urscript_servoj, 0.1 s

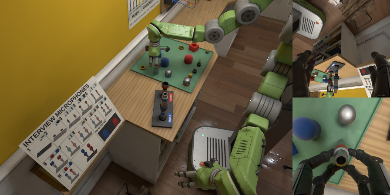R joints -2 26 7 61 142 115 49, 584 -182 80, 0 0 -100, -8 100 0, 23, tips 19 -19 146, 18 20 146, -18 4 146, -18 -6 146. L joints 69 -7 58 50 134 162 -101, 304 503 181, 26 -43 -87, 85 52 0, 126, tips 18 74 147, 18 -74 147, -18 -74 147, -18 74 147. Torso joints 835. Base. Camera 435 830 946, 12 -64 -76, -98 -20 0
servoj([-0.0299, 0.4559, 0.1202, 1.0599, 2.4759, 2.0061, 0.8506]) # right
rq_move(209) # right
set_thumb([0.019, -0.019, 0.146]) # right
set_index([0.018, 0.020, 0.146]) # right
set_middle([-0.018, 0.004, 0.146]) # right
set_ring([-0.018, -0.006, 0.146]) # right
servoj([1.2098, -0.1221, 1.0148, 0.8706, 2.3422, 2.8297, -1.7665]) # left
rq_move(0) # left
set_thumb([0.018, 0.074, 0.147]) # left
set_index([0.018, -0.074, 0.147]) # left
set_middle([-0.018, -0.074, 0.147]) # left
set_ring([-0.018, 0.074, 0.147]) # left
set_torso([0.835])
set_base([0.000, 0.000, 0.0000])

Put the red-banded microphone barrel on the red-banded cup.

servoj([-0.0315, 0.4508, 0.1308, 1.0692, 2.4641, 2.0280, 0.8402]) # right
rq_move(238) # right
set_thumb([0.019, 0.002, 0.137]) # right
set_index([0.018, -0.011, 0.131]) # right
set_middle([-0.018, -0.027, 0.126]) # right
set_ring([-0.018, 0.025, 0.127]) # right
set_base([0.000, 0.000, 0.0001])
